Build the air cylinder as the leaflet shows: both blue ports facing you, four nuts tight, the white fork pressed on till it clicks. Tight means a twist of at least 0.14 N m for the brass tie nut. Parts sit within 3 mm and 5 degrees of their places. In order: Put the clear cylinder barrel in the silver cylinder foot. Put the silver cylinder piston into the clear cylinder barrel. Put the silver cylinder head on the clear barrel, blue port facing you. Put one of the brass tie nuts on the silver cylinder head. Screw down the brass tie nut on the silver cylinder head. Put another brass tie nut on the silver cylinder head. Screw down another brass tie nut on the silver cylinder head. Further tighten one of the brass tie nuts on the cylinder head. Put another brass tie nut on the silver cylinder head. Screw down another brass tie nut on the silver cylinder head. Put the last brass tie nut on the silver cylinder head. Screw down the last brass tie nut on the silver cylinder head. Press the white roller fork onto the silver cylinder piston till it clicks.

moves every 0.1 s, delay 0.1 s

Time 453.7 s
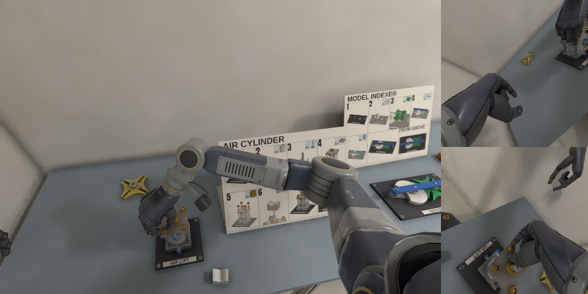C542 R461636321500600500413500450004t515533624i516560626m507544574r490540566l479539560e558593325 L392611291500600500496500400012t515472624i515434625m507456574r490460566l479461560e380570188 E482542

R502500499500508500500t501511496i502488496m500500498r500500498l500501498
R502500499500519500500t502522492i504479491m500500497r500500497l500500497e512499498
R502500499500530500500t503527488i505473487e515504495
R501499499500538500500t504527488i505473487m500500497r500500497l501500497
R501499498500542500500m500500497r500500497
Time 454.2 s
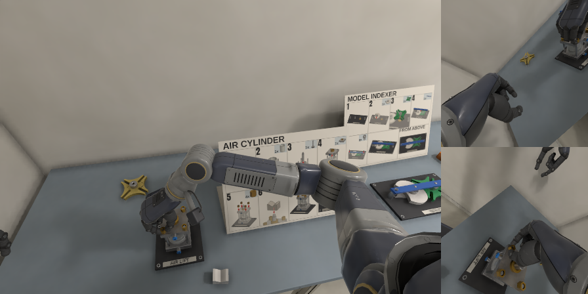C542 R461637321500600500402500482000t514536623i517558625m507544572r490540563l479539557e562593324 L392611291500600500496500400012t515472624i515434625m507456574r490460566l479461560e381570188 E482542

R501499498500543500500t505525489m500500497l501501498
R501499499500544500500t505523490i505475489m500500497r500500497l500500498
R501499499500547500500t504522491i504477490m500500497l500500498
R501499499500550500500t504520492i504479491m500500497r500500497l500500498
R501500499500552500500t503518493i503481492m500500497l500501498
